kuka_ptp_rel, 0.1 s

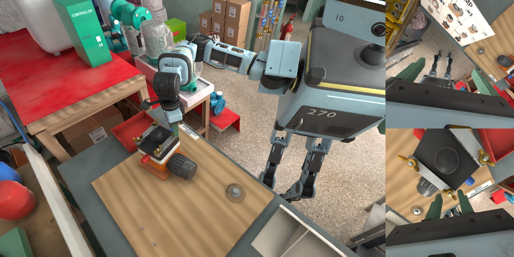R joints 82 105 -54 107 100 -94 58, 312 -583 201, 1 1 -100, -80 -60 -1, 36. L joints 150 0 -81 59 121 -115 69, 432 -21 479, 0 0 -100, 0 -100 0, 110. Torso joints 447. Base. Camera 782 -348 772, -64 -22 -74, -28 96 -3

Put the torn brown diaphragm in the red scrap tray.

R: PTP_REL {A1 0.03, A2 -1.10, A3 1.55, A4 1.21, A5 0.12, A6 -1.34, A7 2.35}
L: PTP_REL {A1 -0.01, A2 -0.03, A3 -0.02, A4 -0.08, A5 -0.02, A6 -0.01, A7 -0.06}
